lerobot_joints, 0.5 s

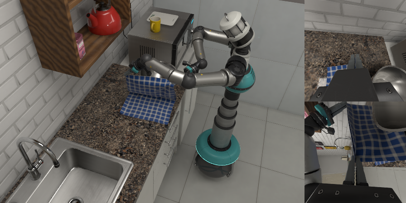R joints 94 8 -106 123 3 -58 8, 355 234 1105, 55 79 -25, -14 -21 -97, 3. L joints 102 46 -95 63 91 -54 25, 654 284 1132, 67 -14 -73, 4 -98 22, 2. Torso joints 278. Camera 8 1523 2241, 25 -67 -70, -93 -36 0
{"right_j1.pos": 94.2, "right_j2.pos": 8.2, "right_j3.pos": -105.5, "right_j4.pos": 123.0, "right_j5.pos": 3.3, "right_j6.pos": -57.6, "right_j7.pos": 8.2, "right_grip.pos": 3, "left_j1.pos": 102.1, "left_j2.pos": 45.8, "left_j3.pos": -95.3, "left_j4.pos": 63.1, "left_j5.pos": 91.4, "left_j6.pos": -54.2, "left_j7.pos": 25.4, "left_grip.pos": 3, "t1.pos": 277.6}

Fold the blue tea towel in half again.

{"right_j1.pos": 106.1, "right_j2.pos": 12.2, "right_j3.pos": -96.1, "right_j4.pos": 129.0, "right_j5.pos": 16.3, "right_j6.pos": -61.7, "right_j7.pos": 7.7, "right_grip.pos": 0, "left_j1.pos": 112.3, "left_j2.pos": 40.6, "left_j3.pos": -93.6, "left_j4.pos": 61.8, "left_j5.pos": 90.4, "left_j6.pos": -60.7, "left_j7.pos": 28.4, "left_grip.pos": 6, "t1.pos": 277.5}
